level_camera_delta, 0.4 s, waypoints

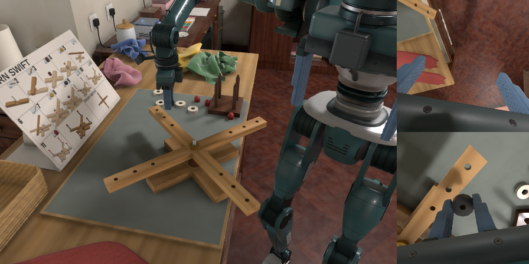R -92 515 851, 0 100 0, 7 0 100, 30. L 185 229 355, 0 100 0, 74 0 -67, 110. Base. Camera 645, 0 59 80, 100 0 0

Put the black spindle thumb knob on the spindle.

R550489394500433500470 L500500500 B500500500
